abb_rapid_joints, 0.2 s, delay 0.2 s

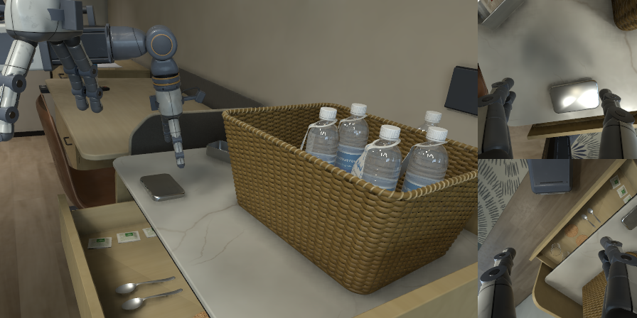R joints -24 114 150 0 -114 -66, 535 51 1164, 0 0 -100, 0 100 0, 126, tips 0 -75 146, 12 74 147, -12 74 147. L joints 28 96 88 -4 -86 93, 530 452 987, 11 14 -98, 52 -85 -6, 126, tips 0 75 145, 12 -74 146, -12 -74 146. Torso joints 670. Camera 865 -337 1300, -21 91 -36, 96 25 9
T_ROB_R: MoveAbsJ [-24.0,114.0,149.7,0.1,-113.6,-66.0], vmax, fine, tool0;
T_ROB_R: g_MoveTo 126.1;
T_ROB_R: Set_thumb [0.0,-74.9,145.6];
T_ROB_R: Set_index [11.5,73.6,146.7];
T_ROB_R: Set_middle [-11.5,73.6,146.7];
T_ROB_L: MoveAbsJ [28.3,96.0,88.5,-4.3,-86.3,92.7], vmax, fine, tool0;
T_ROB_L: g_MoveTo 126.1;
T_ROB_L: Set_thumb [0.0,75.3,145.5];
T_ROB_L: Set_index [11.5,-74.2,146.4];
T_ROB_L: Set_middle [-11.5,-74.3,146.5];
Set_torso [670.0];

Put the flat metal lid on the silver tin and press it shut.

T_ROB_L: MoveAbsJ [23.4,93.7,49.0,-4.6,-85.3,111.2], vmax, fine, tool0;
T_ROB_L: g_MoveTo 126.0;
T_ROB_L: Set_thumb [0.0,74.7,145.5];
T_ROB_L: Set_index [11.5,-73.7,146.2];
T_ROB_L: Set_middle [-11.5,-74.5,146.2];
